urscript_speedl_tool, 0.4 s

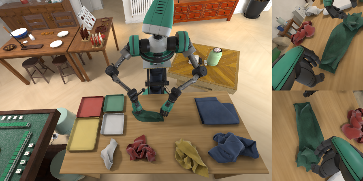R -84 1028 596, -21 92 34, 49 40 -78, 27, tips 15 26 124, 21 67 125, 4 68 125, -12 68 122, -28 69 110. L 146 1030 550, -1 100 0, 71 0 70, 26, tips 15 -26 124, 21 -68 125, 4 -68 125, -12 -68 122, -28 -70 109. Base. Camera 1108, -7 79 61, 100 9 0

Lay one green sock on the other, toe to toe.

speedl(in_tool([-0.002, -0.069, -0.010, -0.49, -0.04, -0.08]), a=5) # right
rq_move(184) # right
set_thumb([0.000, 0.000, 0.000]) # right
set_index([0.000, 0.000, 0.000]) # right
set_middle([0.000, 0.000, 0.000]) # right
set_ring([0.000, 0.000, 0.000]) # right
set_little([0.000, 0.000, 0.000]) # right
speedl(in_tool([0.000, 0.000, 0.000, 0.00, 0.00, 0.00]), a=5) # left
rq_move(184) # left
set_thumb([0.000, 0.000, 0.000]) # left
set_index([0.000, 0.000, 0.000]) # left
set_middle([0.000, 0.000, 0.000]) # left
set_ring([0.000, 0.000, 0.000]) # left
set_little([0.000, 0.000, 0.000]) # left
set_base([0.000, 0.000, 0.000])
